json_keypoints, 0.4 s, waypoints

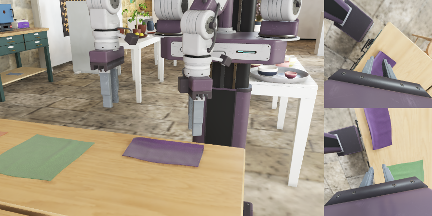R 464 -259 119, 1 1 -100, 100 1 1, 30. L 465 -22 66, 0 0 -100, 91 41 0, 30. Camera 1159 91 376, -90 -26 -34, -28 96 -1
{"right": {"points": [463.3, -259.6, 239.2, 438.9, -259.1, 119.1, 489.2, -258.7, 119.4]}, "left": {"points": [464.9, -21.3, 185.5, 488.1, -11.3, 65.5, 442.0, -31.8, 65.5]}}

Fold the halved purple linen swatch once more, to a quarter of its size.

{"right": {"points": [464.6, -304.2, 251.2, 439.7, -304.6, 131.2, 490.0, -304.1, 131.3]}, "left": {"points": [470.3, -32.4, 193.5, 489.4, -15.9, 73.5, 451.2, -48.8, 73.5]}}
